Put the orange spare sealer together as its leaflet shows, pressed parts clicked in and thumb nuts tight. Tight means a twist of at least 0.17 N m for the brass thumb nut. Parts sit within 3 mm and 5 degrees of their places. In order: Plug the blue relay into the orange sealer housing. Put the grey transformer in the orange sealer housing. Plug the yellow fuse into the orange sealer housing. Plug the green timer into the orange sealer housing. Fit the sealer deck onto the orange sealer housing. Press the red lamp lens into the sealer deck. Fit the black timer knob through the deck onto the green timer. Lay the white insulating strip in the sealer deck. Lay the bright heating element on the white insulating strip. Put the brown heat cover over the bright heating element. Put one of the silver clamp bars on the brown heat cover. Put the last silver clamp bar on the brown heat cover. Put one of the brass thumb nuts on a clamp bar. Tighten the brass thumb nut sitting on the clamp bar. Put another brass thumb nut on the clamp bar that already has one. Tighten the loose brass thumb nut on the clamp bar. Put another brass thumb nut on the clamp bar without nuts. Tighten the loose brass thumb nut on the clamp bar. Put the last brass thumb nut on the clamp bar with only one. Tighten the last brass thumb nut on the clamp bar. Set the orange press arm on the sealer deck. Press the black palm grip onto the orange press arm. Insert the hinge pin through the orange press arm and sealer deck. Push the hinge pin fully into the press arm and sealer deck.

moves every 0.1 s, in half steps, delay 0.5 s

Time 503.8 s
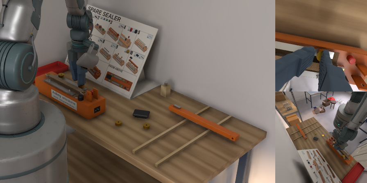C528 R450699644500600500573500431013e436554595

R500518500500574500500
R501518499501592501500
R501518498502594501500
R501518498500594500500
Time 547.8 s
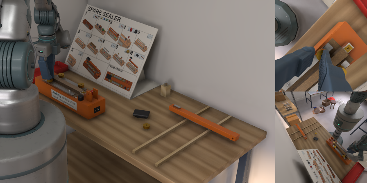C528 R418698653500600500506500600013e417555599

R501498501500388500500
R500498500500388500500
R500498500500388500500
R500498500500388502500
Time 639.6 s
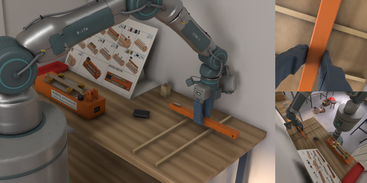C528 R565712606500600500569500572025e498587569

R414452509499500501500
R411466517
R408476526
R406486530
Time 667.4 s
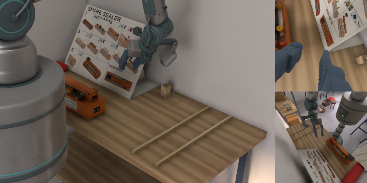C528 R502677637472576559595513529036e490542576

R543524529518520498500
R540522531518520497500
R536522534520520497500
R533520535520520494500
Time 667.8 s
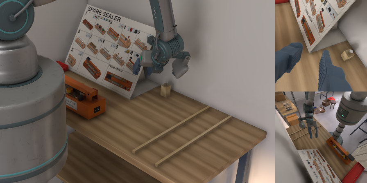C528 R516682641480567571598511517032e497553574

R530518534518520494497
R526516535518520493500
R523514536518520495496
R518514536517520494500
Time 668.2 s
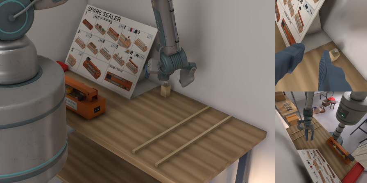C528 R524687646489559580599510506032e500561575

R517512536517520494500
R512512535517520491500
R513510534516520491500
R509508533517520492500
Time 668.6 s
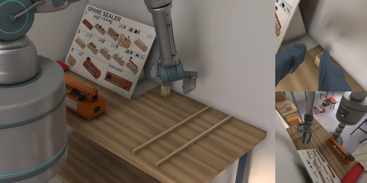C528 R532692654504546589600506492028e500575579

R508506531516520492503
R502504522512516492500
R500502513509510495500
R499498504504504499495
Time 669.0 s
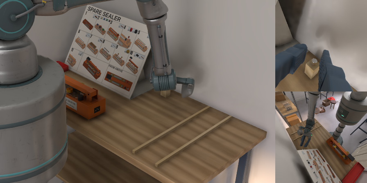C528 R536695662519535592598503479028e497584584

R498498501
hold
hold
hold
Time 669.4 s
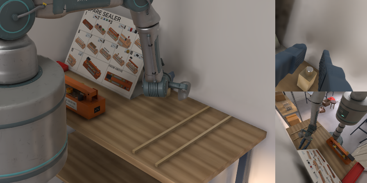C528 R538697667530526592595501468031e494590588

hold
hold
hold
R497496499
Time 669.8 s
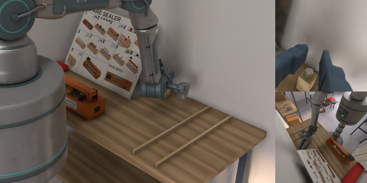C528 R538697667532524592594501467026e494592588

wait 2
R498498501
hold
R497498499502500499503
R497500499502500499503
R497506499500500500503
R498510501500500500496
R496514501500500500493
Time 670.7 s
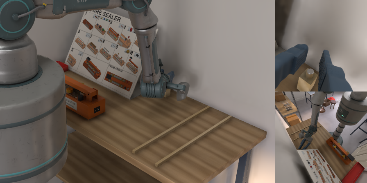C528 R538697668532524592594501467026e494591589

R496514499
R497512499
R497510499
R497508499
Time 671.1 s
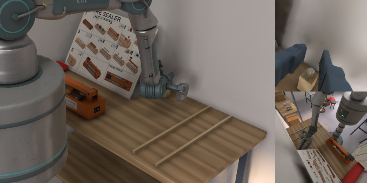C528 R538699668532524592594501467024e493594589

R497506499
R497504499500500500503
hold
R497498499500500500496
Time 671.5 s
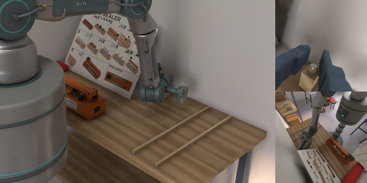C528 R538702668532524592594501467022e493597589

hold
hold
hold
hold
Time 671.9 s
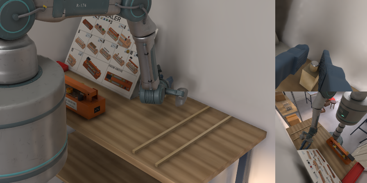C528 R537703668532524592594501467025e493598589

R499498498500500500497
R499500498500500500487
hold
hold
hold
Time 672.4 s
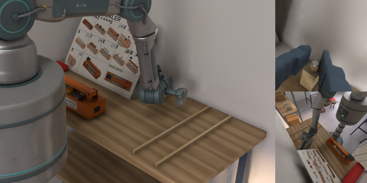C528 R537703668532524592594501467021e493598589

hold
hold
hold
hold
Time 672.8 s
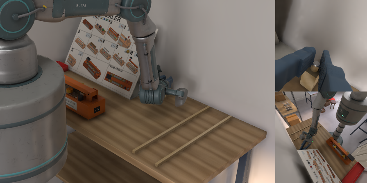C528 R537704668532524592594501467012e493598589

R499496496
R499492496
R499486498
R499480498
R499478498
R499478498
R499476498
R499472498
